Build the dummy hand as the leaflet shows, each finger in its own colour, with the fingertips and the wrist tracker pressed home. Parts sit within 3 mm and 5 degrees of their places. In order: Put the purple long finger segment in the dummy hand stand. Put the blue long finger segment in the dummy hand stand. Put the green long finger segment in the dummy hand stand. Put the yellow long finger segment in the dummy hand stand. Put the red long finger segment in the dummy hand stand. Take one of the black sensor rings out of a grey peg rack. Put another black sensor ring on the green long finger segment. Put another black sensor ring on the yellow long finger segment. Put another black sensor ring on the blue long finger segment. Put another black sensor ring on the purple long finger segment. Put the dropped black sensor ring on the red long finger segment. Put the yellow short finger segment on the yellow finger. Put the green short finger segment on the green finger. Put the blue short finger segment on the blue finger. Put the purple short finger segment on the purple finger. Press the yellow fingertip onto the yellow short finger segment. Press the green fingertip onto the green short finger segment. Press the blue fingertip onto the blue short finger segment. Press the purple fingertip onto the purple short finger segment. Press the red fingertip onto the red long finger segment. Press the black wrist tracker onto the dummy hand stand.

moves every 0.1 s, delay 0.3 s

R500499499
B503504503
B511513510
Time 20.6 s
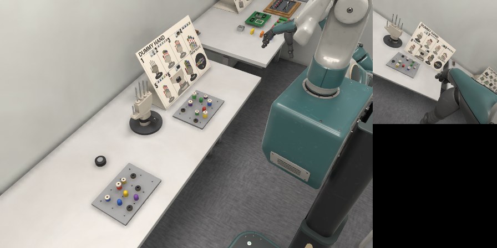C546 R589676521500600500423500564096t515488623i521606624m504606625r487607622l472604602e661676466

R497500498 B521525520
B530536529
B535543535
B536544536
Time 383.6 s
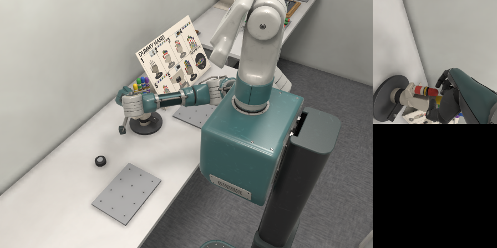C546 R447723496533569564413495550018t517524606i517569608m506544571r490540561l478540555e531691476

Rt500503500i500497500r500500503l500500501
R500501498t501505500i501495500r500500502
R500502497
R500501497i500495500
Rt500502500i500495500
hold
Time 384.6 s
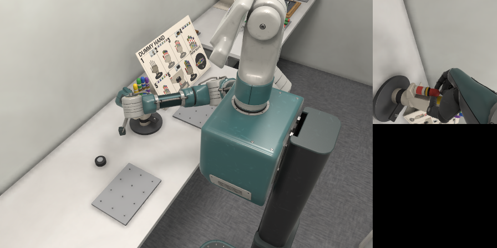C546 R446723495533569564413495550008t518529606i518562608m506544574r490540566l478539560e531692475

Rt500503498i501493498m500500498r500500498l501500498
Rt501506497i502490496m500500497r500500497l501500497
Rt501508496i502490495m500500497
Rt501509497m500500497r500500497l501500497
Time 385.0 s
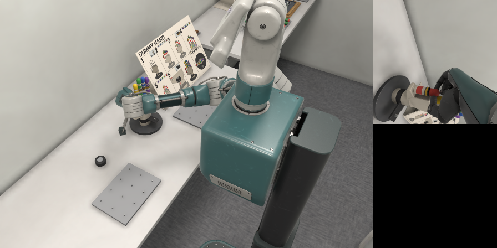C546 R446723495533569564413495550006t518531606i518561608m506544574r490540566l478539560e531692475

Ri501491496m500500497r500500497
R500499498m500500497l501500497
R500498498t501508496m500500497r500500497
Ri502490495m500500497l500500498
R500498499e499496503
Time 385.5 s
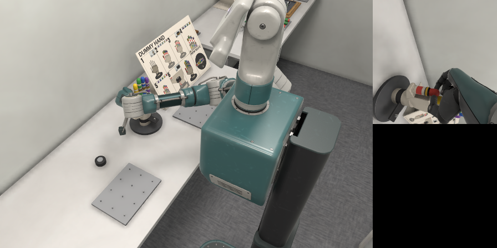C546 R446723496533569564414495550004t518533606i518559607m506544570r490540562l479539556e531692475

Rm500500497r500501498l500501498
hold
hold
R500499498t500512494i502487493m500501498r500501499l500501499
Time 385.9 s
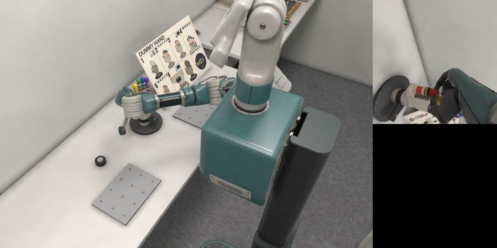C546 R446723496533569564413495550004t518533606i518559608m506544566r490540559l479539553e531691476

R500501498t501513493
R500503498i503487492r500501499
R500504499r499501499l500501499
R500506499
R500507498
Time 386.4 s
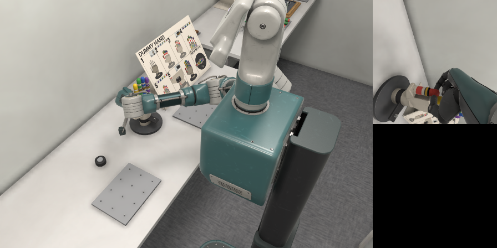C546 R446723496533569564413495550004t518533606i518559608m506545563r490541557l479541551e531691476

R501508498
R501509499
R501509499
hold
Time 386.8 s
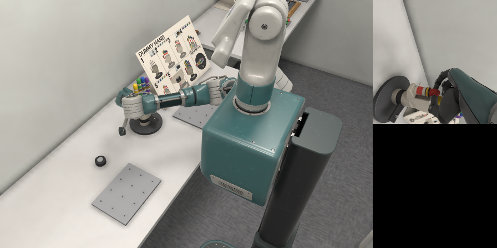C546 R446724496533569564414494550003t516533606i521559607m506545562r490542556l478542551e531691476

R501509499
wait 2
R500507498
R500505498
R500503497
R500501497
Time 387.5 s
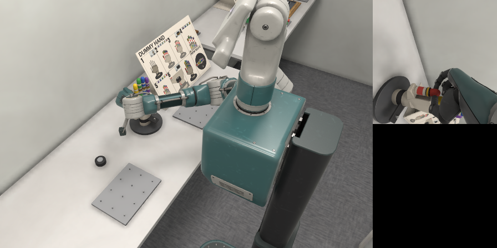C546 R446724496532570564414494550003t516533605i521559607m506545562r490542556l478542551e531691476

R500500497
R500499497
hold
R500499498
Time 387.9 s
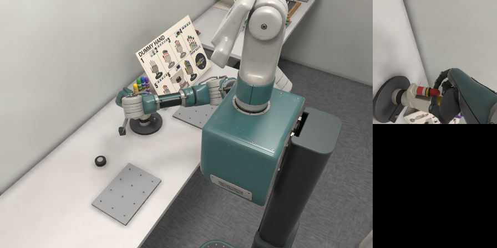C546 R446724496533569564414495550003t516533606i521559607m506545562r490542556l478542551e531691476

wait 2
R500500497t502510494i500488494r500501499
R500501497t501509495i499490495
R501502497t501507496i499491496
R501502498r500501500
Rt502506497i502492496
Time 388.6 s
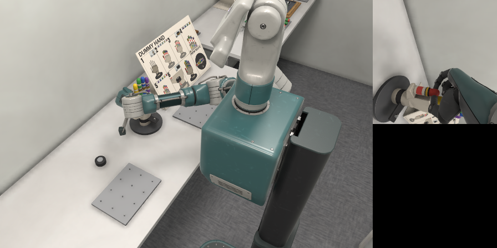C546 R446724496533569564413495550004t517533606i521559607m506545562r490542556l478542551e531691476

Rt501505497
hold
Ri501492497
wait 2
Rt501504498
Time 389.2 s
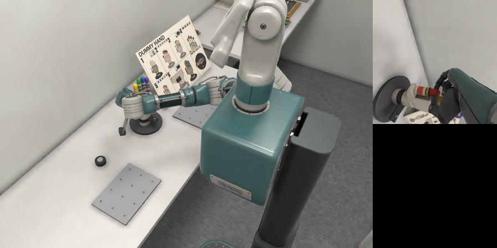C546 R446724495533569564413495550004t516533606i519560608m506545562r490543556l478542551e531691476

R502501498
hold
R503501499
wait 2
R501499498t500503498i501494497
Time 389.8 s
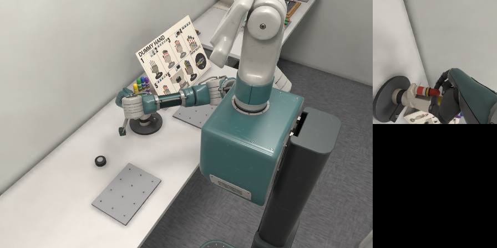C546 R446724495533569564413495550004t516533606i518560608m506545562r490543556l478542551e531691476

R501498498t500501499i500498499
R501498498t500499500i500501500
Ri500501500
Rt500498500i500501499
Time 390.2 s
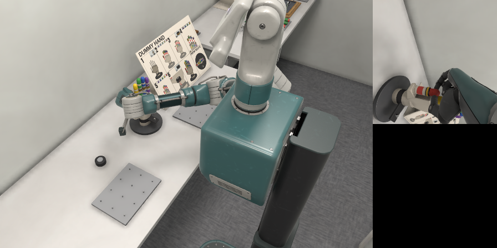C546 R446724495533569564413495550004t516533606i518560608m506545562r490543556l478542551e531691476

Rt500497501i500501500
Rt500494500i500506499m500499502r500499501l500499501
Rt500492500i499510499m500499506r500499502
Ri499508499m500498507r500498506l500499504
R500499499t500497500i499503500m500499507r500499504l501499504
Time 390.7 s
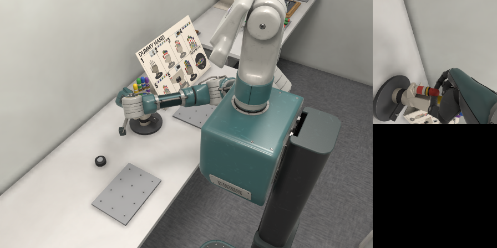C546 R447723495533569564413495550009t516530607i518563608m506545562r490543556l478542551e531691476

Rm500500506r500497504l501499506
Rr500499505
Rl500499504
R499497497m500500501r500501503l500500502
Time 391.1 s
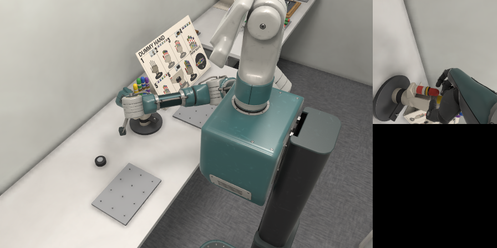C546 R447723495533569564413495550019t516523607i517571607m506543571r490541561l478540555e531691476

R498494494
R496489489r500500501
R493486484500499500500
R489487478499496500500
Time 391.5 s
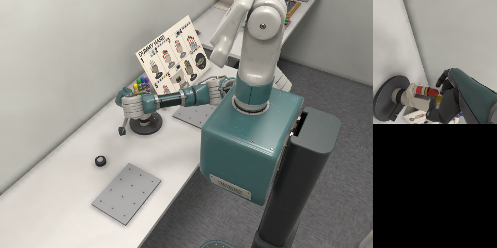C546 R446723495533569564413495550019t516523607i517571607m506543574r490540565l479539559e531691476

R485491474498493500500
R485499475497489500500
R486508478496485499500
R487513480496484499500e504499502
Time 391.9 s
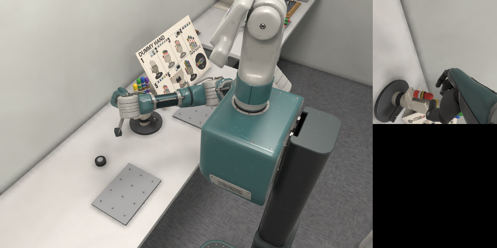C546 R442718488531570564412496546019t516523607i517571607m506543574r490540566l479539559e527691474

R487513481496484500500
R487513482495484500500
R487514482495484500500
R486513482496484500500
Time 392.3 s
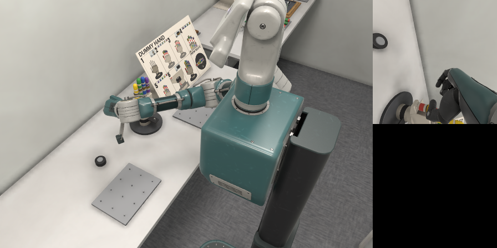C546 R436721479518573566404499527019t516523607i517571607m506543574r490540566l479539559e526692473

R486513481496484500500
R486513480495484500500
R487513481495484500500
R487513481495484500500
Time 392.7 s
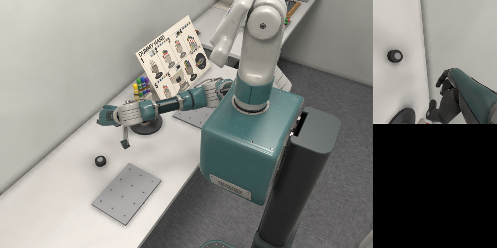C546 R429727471503577563400500504019t516523607i517571607m506543574r490540566l479539559e527692473

R487513481496484500500
R486514481496484500500
R486514481495484500500
R487518482496487500500
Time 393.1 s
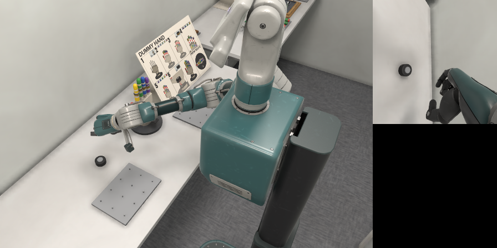C546 R423733464491581558401501483019t516523607i517571607m506543574r490540566l479539559e527692473

R488521483497491500500
R490520486498495500500
R493516490500497500500
R496512493500499500500
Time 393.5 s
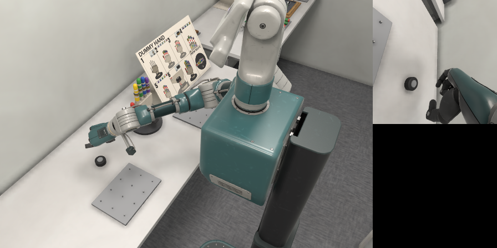C546 R417740456479584550408500462019t516523607i517571607m506543574r490540566l479539559e525691473

R498508495
hold
R500501499
hold
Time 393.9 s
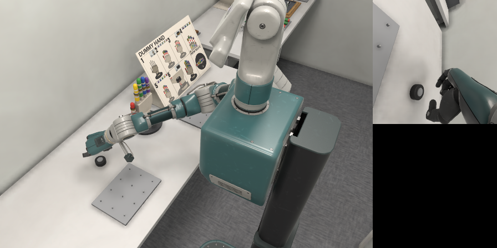C546 R413748452477585547410499457019t516523607i517571607m506543574r490540566l479539559e522693469

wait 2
Rt501498504i499503506
Rt501489513i498514515
Rt502476517i498527516
Rt498469512i499529509
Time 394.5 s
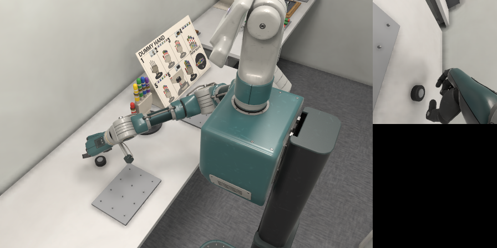C546 R413748451477585547410499457019t516523607i517571608m506543574r490540566l479539559e522694468

Rt499476504
Rt498488500i501508499
Rt499496499
hold
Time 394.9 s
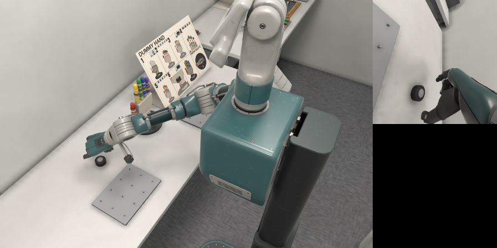C546 R413748451477585547410499457055t518501624i514598625m506543574r490540566l479539559e522694468

Rt499504501i500498501
R501501499t499510501i499492502
R500503499t500511501i500489502
R500506499t500512500i500488501
R500508497t500511500
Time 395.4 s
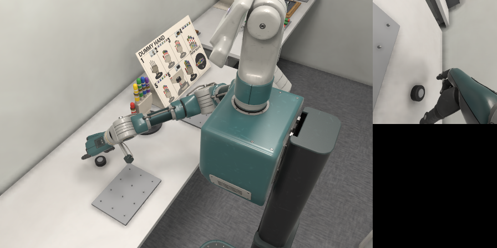C546 R413748451477585547410499457071t516489623i515606624m506543574r490540566l479539559e522694468

R501510497t500510500
R501512498t500506500i500495499
R500512498t500502500i500501500e498502498
R500511498t500506500i500496500m500500499r500500499l500500499
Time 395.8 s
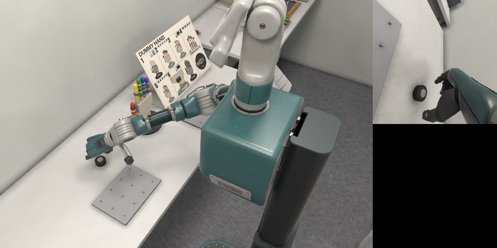C546 R413750451477585547410499457049t515502625i515591627m506543574r490540566l479539559e522695467

R500508499t500501500m500500501r500501500l500499500
R501506499i500498500r500501500
R501504500i500498500m500500501r500500501l500500501
R500504500t500501500i500500499
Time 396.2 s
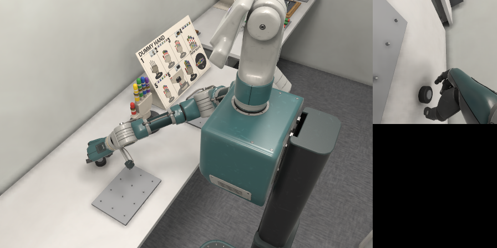C546 R413756451477585547410499457040t515510625i515589626m506543574r490540566l479539559e521696466

R500503499t500506500i500495500m500500498r500500499l501501499
R500503498t500499500i500499500m500501500r500500499l501500500
Rt500501500i500497500
Rt500497500i500500499m500500501r500500501
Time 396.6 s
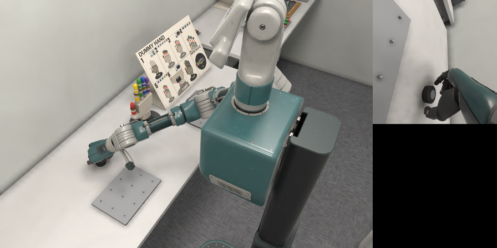C546 R413758451477585547410499457038t515511625i515585626m506543575r490540566l478539560e521697465

hold
Ri500501500
Rt500502500i500497501
R501501499t500504500i500494501
R501502498t500504500i500495500
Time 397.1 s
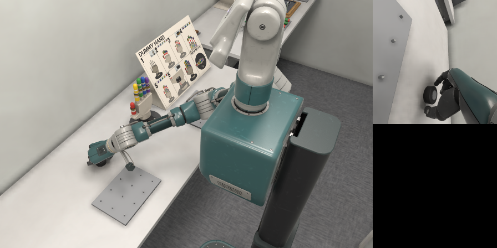C546 R413759451477585547410499457036t515512625i515583625m506544575r490540566l479539560e521697465

Rt500504500i500495500
Rt500504500i500494500
Rt500504500
Rt500504500i500494500
